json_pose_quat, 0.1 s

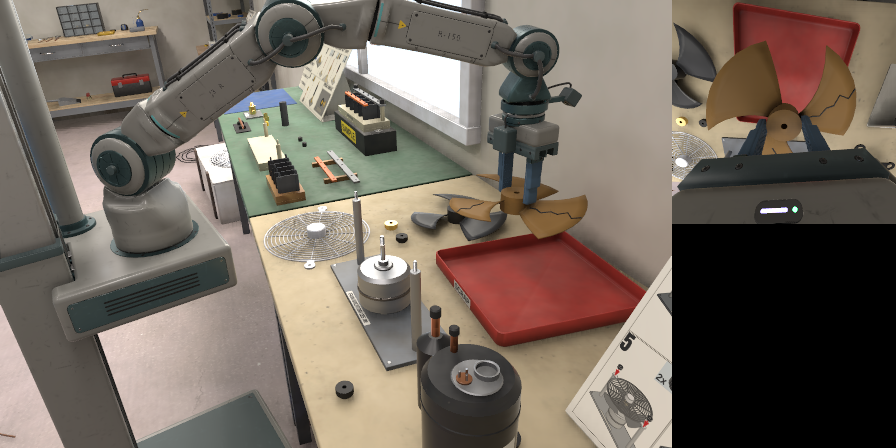R 598 -393 198, -1 0 -100, -9 -100 0, 49. Camera -35 -970 560, 40 80 -44, 87 -48 -8
{"arm": {"position": [0.598, -0.393, 0.198], "rotation": [0.001, -0.999, 0.043, 0.003], "gripper": 0.049}}

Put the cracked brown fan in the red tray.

{"arm": {"position": [0.628, -0.408, 0.156], "rotation": [-0.001, -0.999, 0.043, 0.000], "gripper": 0.036}}
